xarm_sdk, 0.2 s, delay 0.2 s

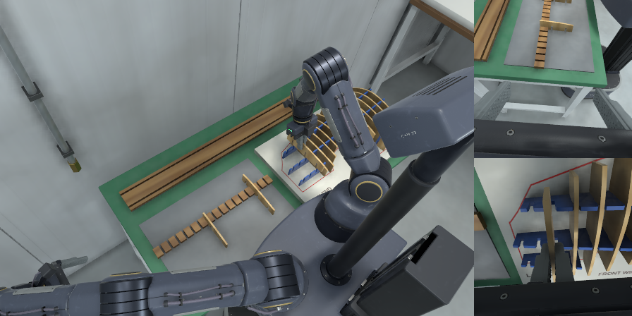R 348 -310 96, -26 3 -97, -11 -99 0, 5. L 395 511 210, -9 -76 -64, -99 11 0, 110. Base. Camera -22 465 1191, 37 -42 -83, -69 -72 5
right.set_servo_cartesian([347.9, -310.3, 96.4, -179.8, 14.9, -6.3])
right.set_gripper_position(40)
left.set_servo_cartesian([395.0, 510.5, 210.4, 179.6, -50.0, -96.0])
left.set_gripper_position(850)
base.move(0.0, 0.0, 0.0)

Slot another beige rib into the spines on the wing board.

right.set_servo_cartesian([344.7, -312.4, 93.4, -179.7, 14.9, -6.3])
right.set_gripper_position(1)
left.set_servo_cartesian([395.0, 510.3, 210.6, 179.6, -49.9, -96.0])
